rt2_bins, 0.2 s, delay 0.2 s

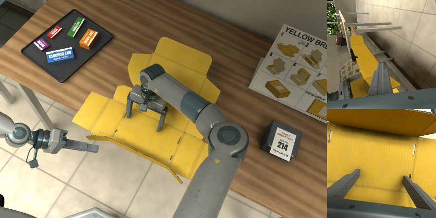R 598 18 797, -20 -1 -98, -3 100 0, 120. L 408 123 818, 39 -80 -45, -21 40 -89, 0. Base. Camera 165 -174 1861, 43 12 -89, 43 -90 9

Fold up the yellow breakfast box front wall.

0 128 128 128 128 128 128 16 144 135 130 127 127 113 255 128 128 128
